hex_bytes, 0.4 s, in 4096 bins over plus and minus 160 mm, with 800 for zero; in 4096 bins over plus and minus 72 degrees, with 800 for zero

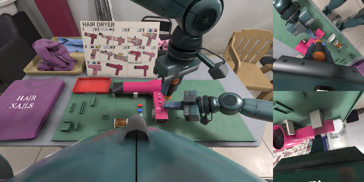R 124 416 250, -86 46 24, -27 0 -96, 0. L 103 279 230, 0 100 0, -89 0 -45, 29. Base. Head 0 52. Camera 509, 0 78 62, 100 0 0

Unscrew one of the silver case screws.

800800800800800800FFF7F87F27AB7FA804A68FFF800800800800800
